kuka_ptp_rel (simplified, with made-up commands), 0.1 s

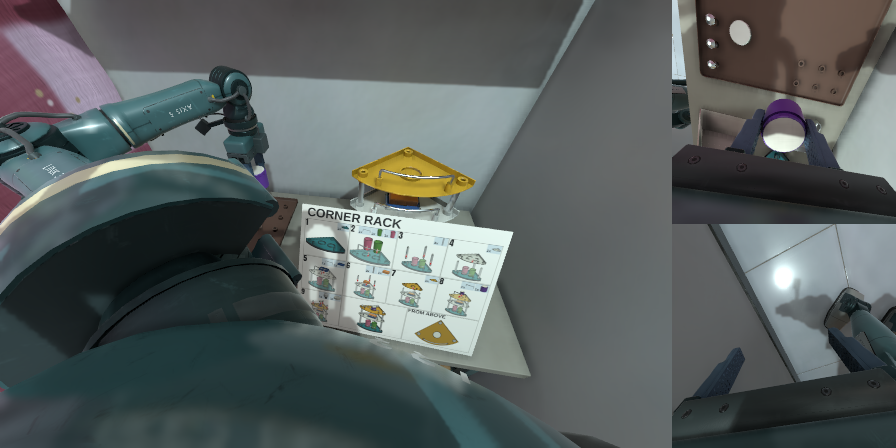R joints -13 24 -43 30 -125 8 -40, 32 -377 443, 1 -3 -100, -53 85 -3, 110. L joints 94 115 -88 106 -90 96 -56, 229 584 1048, 0 0 -100, 73 68 0, 50. Torso joints 459. Base. Head 52 46. Camera 79 63 1388, 43 55 -72, 78 -62 0

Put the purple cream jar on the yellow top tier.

R: PTP_REL {A1 -0.21, A2 0.04, A3 0.48, A4 0.32, A5 -0.79, A6 0.17, A7 0.40}
L: PTP_REL {A1 1.90, A2 -2.72, A3 0.70, A4 -1.03, A5 0.06, A6 2.60, A7 1.70}
L: GRIP(46.1)
